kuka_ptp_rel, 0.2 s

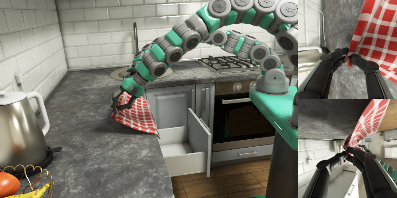R joints 17 23 0 10 72 29 161, 839 -110 965, 21 92 -32, -97 23 3, 0, tips 0 -6 145, 12 5 147, -12 2 146. L joints 19 11 -19 22 -112 -7 153, 834 229 961, 69 1 -72, -69 -28 -67, 0, tips 0 9 146, 12 -3 148, -12 -4 147. Camera 598 1084 1324, 11 -93 -36, -99 -9 -6

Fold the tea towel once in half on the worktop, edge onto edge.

R: PTP_REL {A1 -0.69, A2 0.80, A3 -0.03, A4 -0.88, A5 0.18, A6 -0.57, A7 1.74}
L: PTP_REL {A1 0.42, A2 1.35, A3 0.62, A4 -0.89, A5 0.66, A6 0.88, A7 -2.38}
